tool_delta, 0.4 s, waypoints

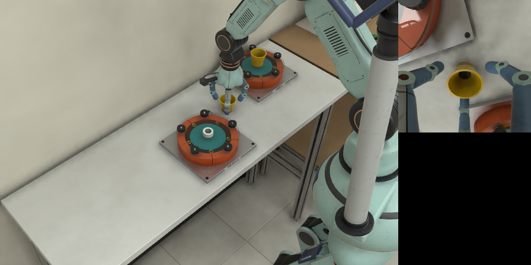R 101 1055 1161, 0 100 0, 9 0 100, 76, tips 0 -46 147, 40 23 146, -40 23 147. Base. Camera 1932, 0 72 69, 100 -1 0

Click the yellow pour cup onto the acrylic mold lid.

R501500506500500500501t500500500i500500500m499500499 B500500500
